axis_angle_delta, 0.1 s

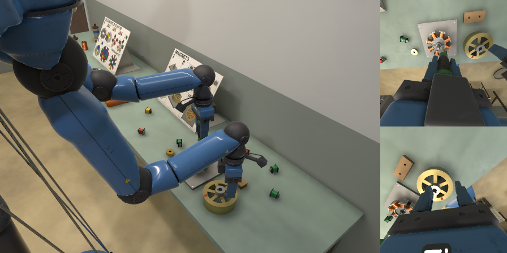R 474 -362 113, 0 -1 -100, -77 -63 1, 55. L 554 -173 207, 0 0 -100, -49 -87 0, 30. Base. Camera -109 -683 836, 62 53 -59, 65 -76 1

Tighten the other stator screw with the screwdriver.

right position: 0.1 0.0 -0.1; rotation: 0.36 0.93 0.00 0.1
left position: -0.1 0.0 -0.4; rotation: 0.01 -0.01 -1.00 27.5; gripper: 0.0
base: 0.0 0.0 0.0
